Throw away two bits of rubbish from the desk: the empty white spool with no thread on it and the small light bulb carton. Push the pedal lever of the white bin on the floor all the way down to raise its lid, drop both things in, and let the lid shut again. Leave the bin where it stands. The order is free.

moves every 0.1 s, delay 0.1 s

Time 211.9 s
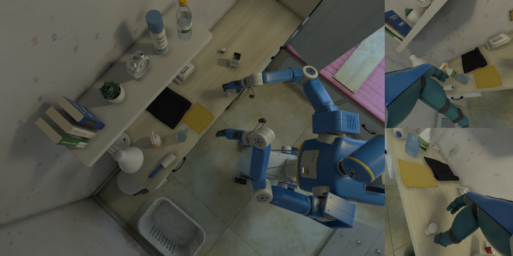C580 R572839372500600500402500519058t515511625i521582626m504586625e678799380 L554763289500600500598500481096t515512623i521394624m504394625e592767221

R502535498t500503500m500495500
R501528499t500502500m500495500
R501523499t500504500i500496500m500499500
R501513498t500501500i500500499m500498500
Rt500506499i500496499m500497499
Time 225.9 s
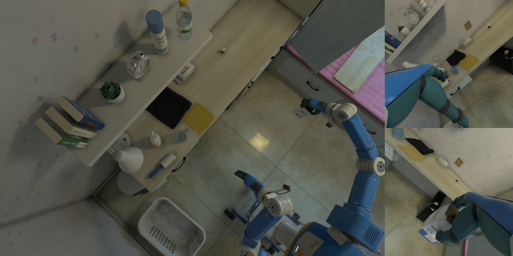C580 R681809334500600500430500571056t515512624i522583626m504583626e741780250 L574763234500600500575500434096t515512623i521394624m504394625e573767157

hold
hold
hold
hold
hold
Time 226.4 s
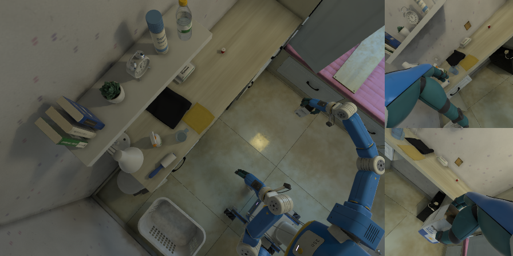C580 R681810335500600500430500571056t515512624i522583626m504583626e741780250 L574763235500600500576500434096t515512623i521394624m504394625e572767157

hold
hold
hold
R500499498 L500500498
R500502498e498506501 L500503497e501504501
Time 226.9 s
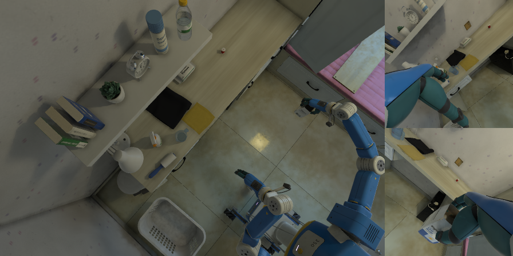C580 R681810335500600500430500571056t515512624i522583626m504583626e741780250 L574763235500600500576500434096t515512623i521394624m504394625e572767157

R500507498e498511501 L500508498e501509501
R500511498e498515501 L500511498e501512501
R500513498e498517501 L500514499e502515502
R500517498e498520501 L501518498e501519501
R500520498e498523501 L501521498e501522501
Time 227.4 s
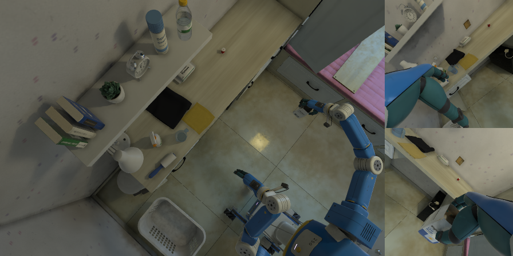C580 R681816335500600500430500571056t515512624i522583626m504583626e741786250 L574770235500600500575500434096t515512623i521394624m504394625e572774157

R500523498e498525501 L500524498e501524501
R501527498t502513499i499492499m500494499e499527500 L499527498e500527501
R501523498e499523501 L500523498e501524501
R500520498e498523501 L500520498e501521501
R500518498e498523501 L501519498e501520501
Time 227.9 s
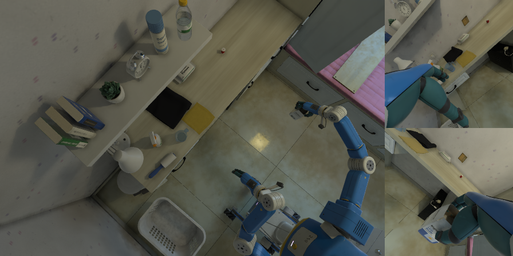C580 R681829335500600500430500571056t516511624i521583625m504583625e741798250 L574782235500600500575500434096t515512623i521394624m504394625e572786157

R500521498e498525501 L500522498e501523501
R500523498e498525501 L500524498e501525501
R500520498e498523501 L500521498e501522501
R500518498e498521501 L500518498e501519501
R501517498e499520501 L500517498e502518501
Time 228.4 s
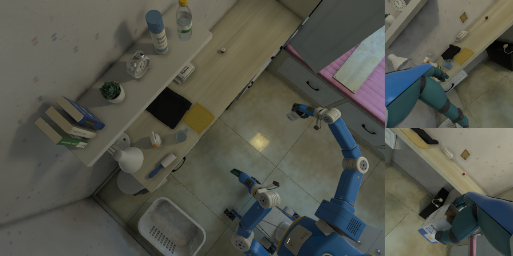C580 R681840335500600500430500571056t516511624i521583625m504583625e741809250 L574793235500600500575500434096t515512623i521394624m504394625e572797157

R501520498e498523501 L500520498e501521501
R500519499t500514499m500495499e498522501 L500519499e501520501
R500518499e498522501 L500519499e502520501
R500520498e498524501 L501521498e502522501
R500518498e498523501 L501520498e501521501
